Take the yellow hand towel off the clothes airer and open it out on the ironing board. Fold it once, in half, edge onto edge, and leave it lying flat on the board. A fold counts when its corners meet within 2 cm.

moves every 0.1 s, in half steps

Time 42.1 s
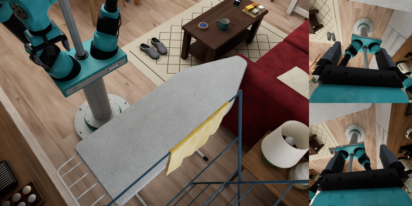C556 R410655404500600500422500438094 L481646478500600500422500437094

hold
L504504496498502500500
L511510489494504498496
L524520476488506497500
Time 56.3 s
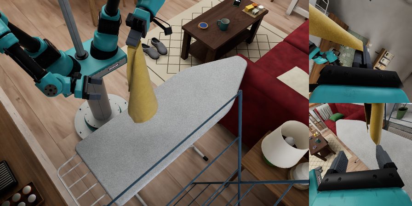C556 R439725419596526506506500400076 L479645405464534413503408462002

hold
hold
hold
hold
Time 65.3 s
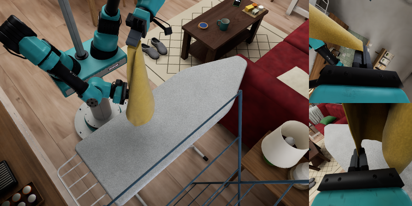C556 R480737417596526496496500400002 L479645405464534413503408462002

hold
hold
hold
hold
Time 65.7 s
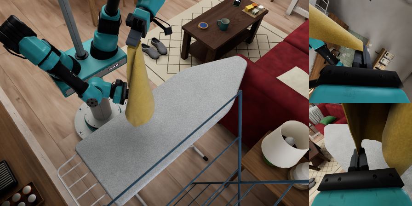C556 R480737417596526496496500400002 L479645405464534413503408462002

hold
hold
hold
hold
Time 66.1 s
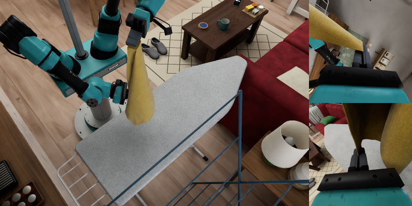C556 R480737417596526496496500400002 L479645405464534413503408462002

R500500498
R500498496500498500500 L504502502500498504500
R499494492500498502500 L510506501503496510500
R499490486500498504500 L518508501507492516500
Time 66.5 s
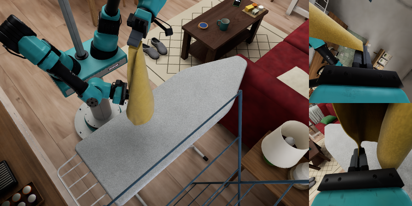C556 R480737416596527497497500400002 L480646406464534413508408461002

R497488478499496508500 L526512502509488521500
R496484472499496510500 L536516504512482527500
R496478466499496512500 L542520505512480533500
R495476462499496514500 L544522505515478537500
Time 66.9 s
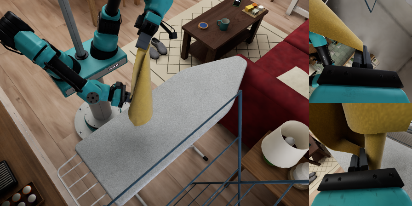C556 R479733411594533500500500400002 L487649406468534412530415456002

R495474460499494514500 L548524505517476541500
R493476460499494514500 L548524503517476541500
R493476460499496514500 L548524505515476539500
R495474460499496514500 L546522505515476539500
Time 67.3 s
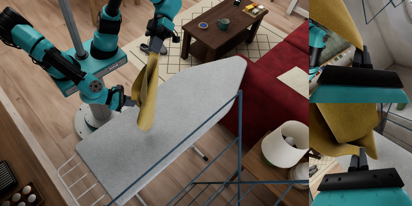C556 R477727401590544504505499400002 L499655407474537411565438456002

R495474460499494514500 L548522505517476541500
R493474460499494514500 L550524505517476541500
R495476458499494514500 L551526507515476541500
R499478456493494515500 L550530503513476539500
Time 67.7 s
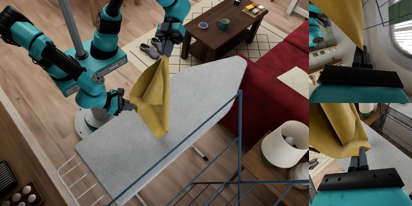C556 R476722393585552508509499400002 L508660408477539411585464462002

R505478452487494515500 L556536498513474541500
R512478447481492517500 L560542496511472541500
R518480439473492520500 L568550493509470541500
R523484432465490520500 L571558489505470542500
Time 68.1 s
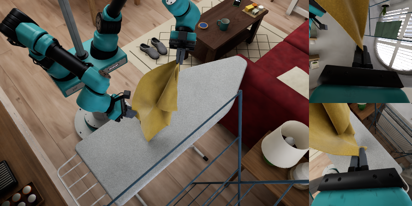C556 R478717381577564504516487402002 L522669407483541410598496479002

R529484426459490521500 L575564487503468544500
R533484426457490523500 L577568487505466544500
R533482426455488523500 L577568487505466542500
R533484424453488521500 L577570485503466542500
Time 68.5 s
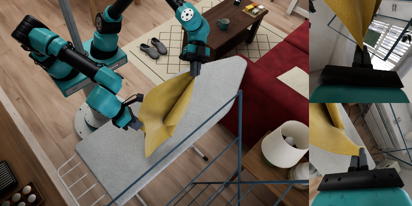C556 R485713362564576486530459414002 L541685404493539408594533507002

R535484421453488521500 L577570485503466544500
R533484426457488521500 L573566487503468542500
R529484430459490521500 L569562489503470538500
R526486440465492516500 L557552490502474532500
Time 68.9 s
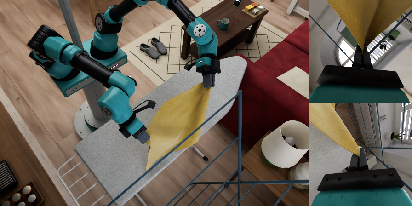C556 R491709348554578469543443430002 L555698401501541409578557526002

R523490454471492514500 L545542491502480526500
R516492467479494509500 L532530494501486518500
R509496479488496505500 L522518499501490510500
R503498490494498502500 L510508499
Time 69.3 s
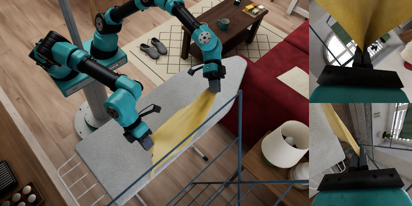C556 R495707340549576459551436442002 L563705400506542409565567536002

L502502498500498502500
hold
hold
hold
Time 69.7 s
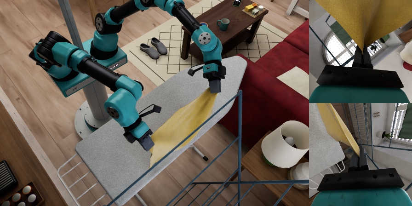C556 R495707340549576458551436443002 L563706399506542410565567536002

hold
hold
hold
hold
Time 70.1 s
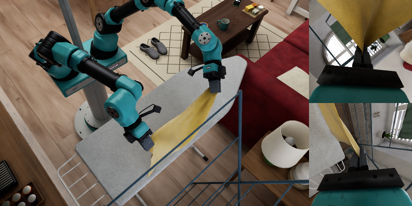C556 R495707340549576458551436443002 L563705399506542410565567536002

hold
hold
hold
hold
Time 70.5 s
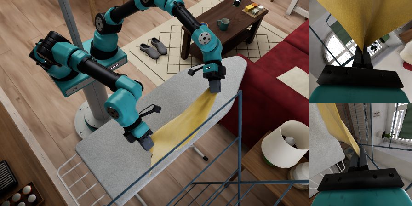C556 R495707340549576458551436443002 L563705399506542410565567536002

hold
hold
hold
hold
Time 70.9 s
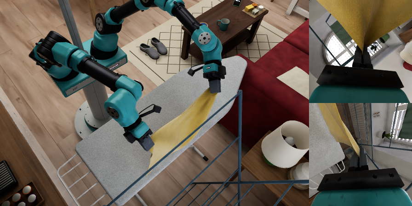C556 R495707340549576458551436443002 L563705399506542410565567536002

hold
hold
hold
hold
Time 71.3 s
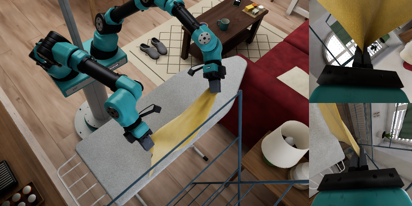C556 R495707340549576458551436443002 L563705399506542410565567536002

hold
hold
hold
hold
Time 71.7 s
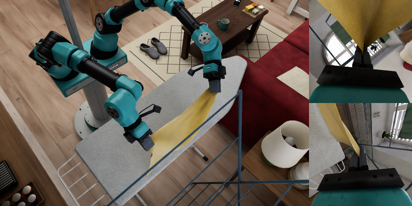C556 R495707340549576458551436443002 L563705399506542410565567536002

hold
hold
hold
hold
hold
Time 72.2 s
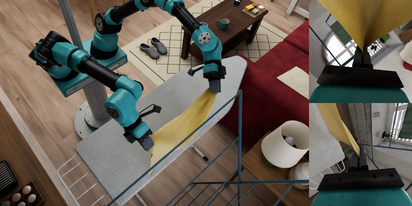C556 R495707340549576458551436443002 L563705399506542410565567536002

hold
R496508504 L496508504500500502500
R493516509500500502500 L493516511500498506500
R485524515 L487524519501494510500
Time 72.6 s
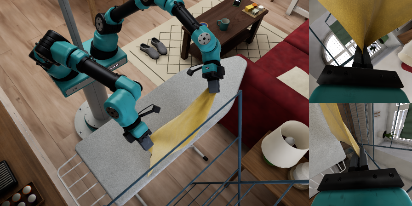C556 R494710341549577458551436443002 L562708401506542410562569537002

R478534524502500504500 L480534525501492514500
R466542532504500506500 L472544534503488520500
R461550541504500506500 L465550542504486524500
R455552547504502506500 L457552549502484528500
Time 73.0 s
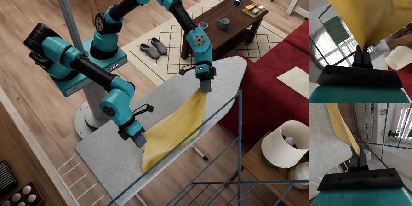C556 R487718347546579460553439441002 L556716408508544411550576542002

R451552551507502508500 L456552553502484530500
R450550554507500508500 L454550555504484528500
R450550554507500508500 L452550553504484528500
R450548554505500508500 L452548553504482526500
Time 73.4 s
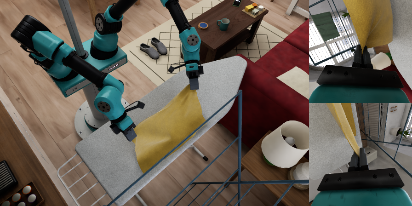C556 R475731360541583463556445438002 L545729421510548413523584549002

R450550556505500508500 L452550555504482524500
R450552556507502508500 L452552555503482522500
R452556553507502508500 L454556553503484522500
R451556551507500508500 L453556551503484520500
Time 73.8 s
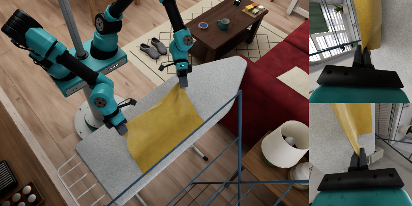C556 R464742372536587466558451435002 L534740433513552416502585553002

R453558551507500508500 L455558551503484520500
R455556549505500508500 L457558549503484520500
R457560549505502508500 L459560549503484518500
R457564547507502508500 L459564547501482520500
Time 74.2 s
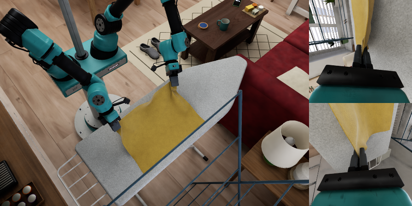C556 R455755383531590469560456433002 L525753444517556419483582554002

R459566543507500508500 L463566543501482520500
R463566541507500508500 L465566540501482520500
R466564536507500508500 L468564536503482520500
R474556530507500508500 L474558530503484518500
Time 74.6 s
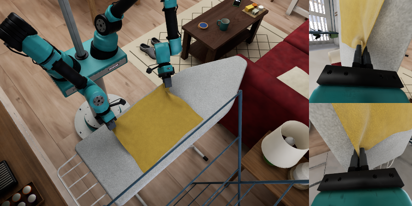C556 R447769392526593473562463431002 L518768452519561423464577552002

R480546523504502506500 L481546521501488514500
R485532517502502504500 L487532515501492510500
R491520509502500502500 L491520511500494506500
R494510504 L494510504
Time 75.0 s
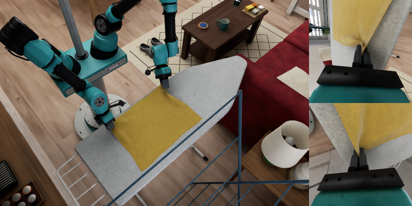C556 R444776395523594474563466430002 L515774456520562424456574550002

hold
L500500500
hold
R500500500500500500524 L502500500500500502524
hold
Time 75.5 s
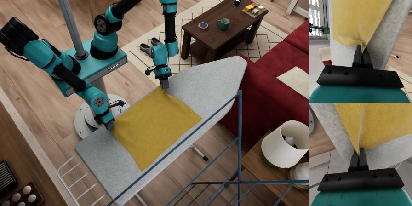C556 R444776395523594474563466430002 L515774456519562424456574550002

L500500500500500500500
hold
hold
hold
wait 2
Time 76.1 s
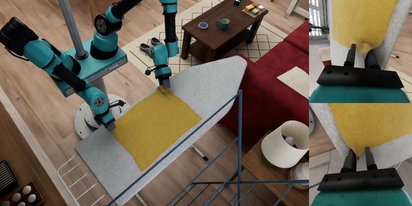C556 R444776395523594474563466430026 L515774456519562424455574550026

R496500502 L496498504
R492498505 L495498508
R487494509 L491494515
R481490515 L489490521
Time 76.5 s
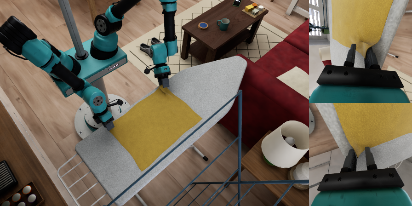C556 R442775397523594475563466430026 L514773458519562424455574550026

R475480518 L486480525
R475472516 L486472525500502500500
R479466513500500502500 L487464521500508496500
R485462511500502502504 L489462517499514492504
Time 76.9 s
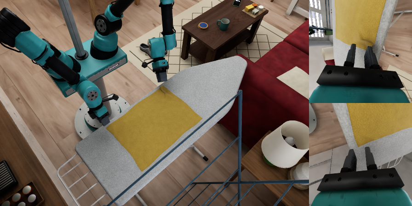C556 R437768400523594474563466430026 L511767463518562423459575551026

R492462507500502502500 L493462509499524488500
R496462502500502504504 L494460500499534484507
R502470500 L498470494499542480500
R504476500500502506503 L498476494498548476503
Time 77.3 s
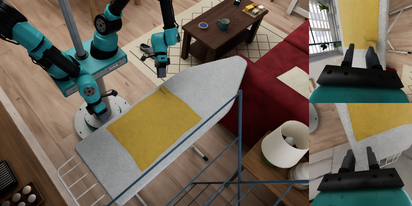C556 R436761400520594474562467429036 L510759463504559419485580558036

R506482500500502506500 L495482492498554474500
R506484500500502506500 L493484492498558472500
R506486498502502506500 L493488492498562470500
R506488500502502506500 L496490494500562470500
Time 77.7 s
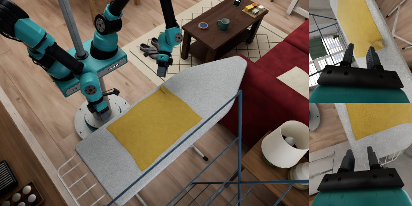C556 R437758400516595475563471428036 L508756462484559421523580555036

R508490497502502506500 L496490494502562470500
R508490499502502506500 L494492496502560470500
R506492500504500506500 L496494496504562470500
R506494500504500506500 L498496498504562470500
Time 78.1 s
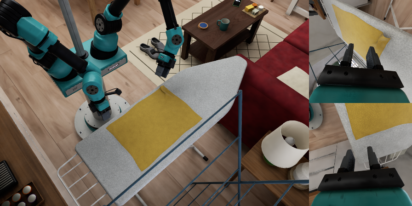C556 R439756400511597478563476427036 L507754461461568437567567532036

R508496497504500504500 L498500498506562468500
R506498500504500504500 L498502498508558467500
R506500500506500506500 L500504496508560465500
R506502502506500506500 L502506498508558465500
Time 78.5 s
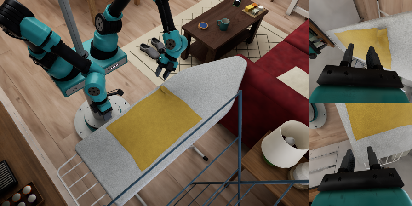C556 R441755400508598482564481426036 L507754461457581460589546498036

R508502499506500504500 L502506498508556463500
R506504500508500503500 L504506500509556461500
R508506499508498503500 L504510498509556461500
R506508502508498503500 L506510496509554459500
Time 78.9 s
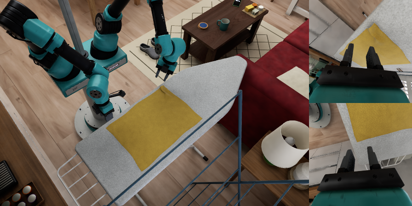C556 R442756400506599488565487425036 L508756460470594482590521461036

R506508502510498503500 L508510495509552457500
R506508500510498501500 L506510498509548459500
R506508500506498502500 L506510498508540465500
R504508500506498502500 L504508498506534470500
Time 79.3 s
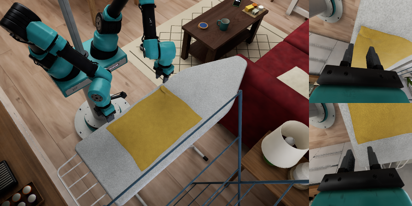C556 R443758400504600493566492425036 L509758460492599494576502436036

R504504500 L504506498502526478500
R502502500502500502500 L502502498501516486500
R502502502502500502500 L502502500502508494500
hold
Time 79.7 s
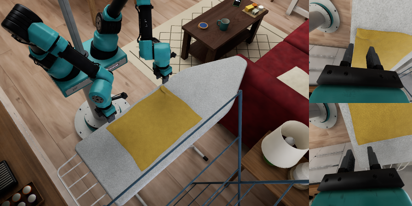C556 R444759400503600496567495426036 L510759459503600496566495425036

hold
R500510500 L500510500
R500522502 L498522500
R500540504502500502500 L494540498502500502500
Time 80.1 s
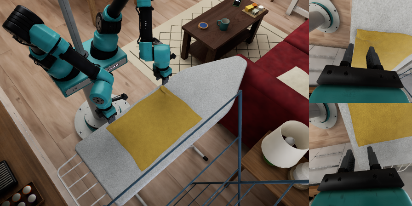C556 R444762401503600496567495426036 L510762459503600496566495425036

R500554504 L492554499504500502500
R500558504502500502500 L492558499
R500554504502500502500 L494554498502500502500
R500546504502500502500 L496546498
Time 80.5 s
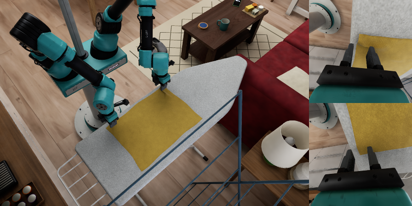C556 R444774401501600498567498425036 L508775459501600499566498425036

R500536502 L498536498
R500528502 L498528502
R500524500 L500524500
R500516500 L500516500
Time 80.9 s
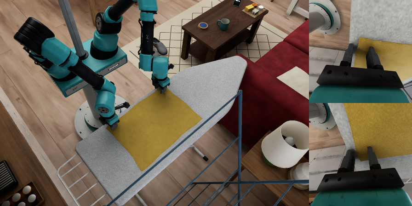C556 R444780402501600499567498425036 L508780459501600499567498425036

R500512500 L500510500
L500506500
R500504500500500500503
R500504500500500500503 L500504500500500500503
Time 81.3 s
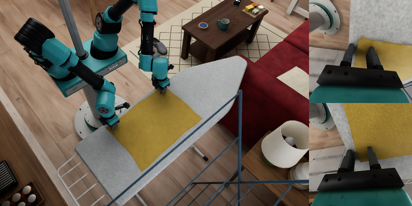C556 R444781402502600498567498425039 L508781459502600498567498425036

hold
hold
hold
R502504496502500502491 L502506498502500502491
R506504494502500502483 L506506496502500502483
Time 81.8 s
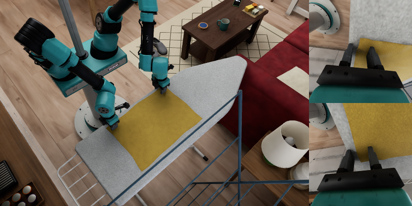C556 R444781401501600498567498425037 L508781458501600498567498425037

R506506494 L506506494
R504506494500500500485 L504506494500500500486
R504506494 L506506494
R504506496502500500493 L506508496502500502493
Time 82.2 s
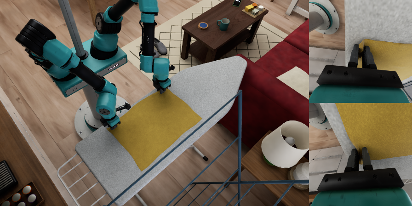C556 R446781400501600498567498426013 L510781457502600498566498425014

R506506494502500500493 L506508494502500502493
R506506494500500502500 L506508494
L506508494500500500500
L504506498
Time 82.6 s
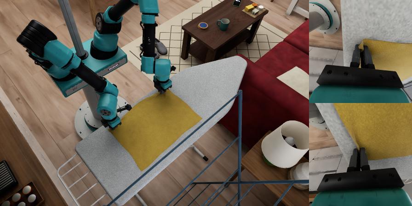C556 R447781399501600498567498426005 L511781456501600499566499425008

R502504498
L502506498
hold
hold
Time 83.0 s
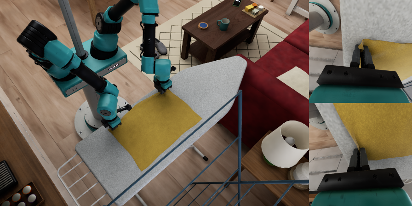C556 R447781399501600499567498426005 L511781456501600499566498425008

R502500498 L502500498
R504492496 L504494496
R506480494498500498500 L508482493498500498500
R509470489498500496500 L509470491
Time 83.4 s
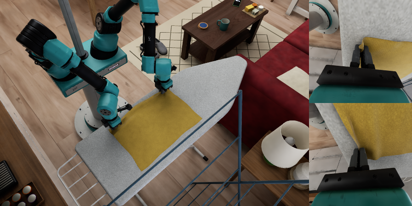C556 R448778398502600498567497426003 L512778455502600498566497425008

R515458481498500496500 L515456483498500498500
R522448474496500496500 L522448474498500496500
R530442466496500496500 L530442468496500496500
R537442455496500496500 L537442459
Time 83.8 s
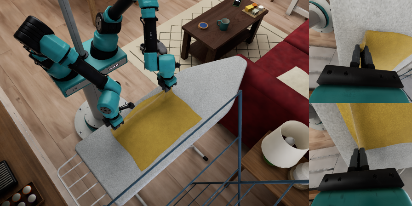C556 R453766391505600495567493426003 L517766448504600496566494425008

R546446445494500494500 L549446449498500498500
R550456440494500494500 L554456442498500496500
R556470432494500494500 L560470436
R559486428492500495500 L562486434498500498500
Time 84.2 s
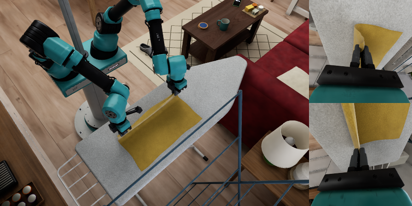C556 R465758377509599490566487426003 L529758435505600494566492426008

R559504430492500495500 L562506436496500498500
R558518432493500492500 L560518438496500496500
R550532436494500494500 L554530442
R542538443494500494500 L547538449
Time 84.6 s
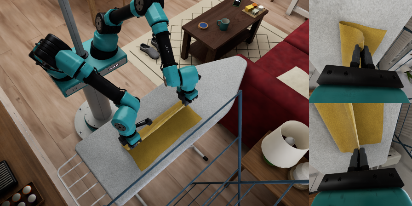C556 R476762363513598486566481427003 L541762422506600492566490426008

R537542453494500494500 L541542459498500498500
R531544462 L536542465
R524540470496500498495 L528540472
R520538475 L522536476
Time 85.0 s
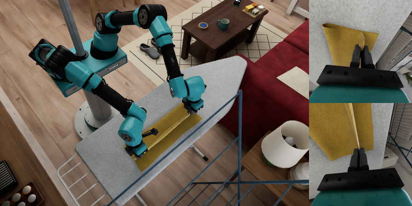C556 R483771355515597483565477428003 L548771414507599492566489426008

R517530479498500498500 L519530483498500496500
R511524483 L515524487
R507516487 L509516489
R504512494 L506510496
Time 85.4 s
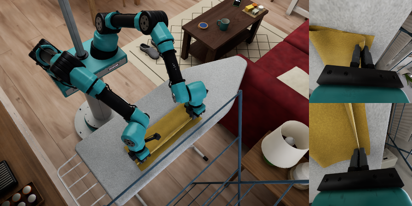C556 R486775352516597483565477428003 L551775411508599491566488426008

hold
R498502498
R498500498 L500500500
hold
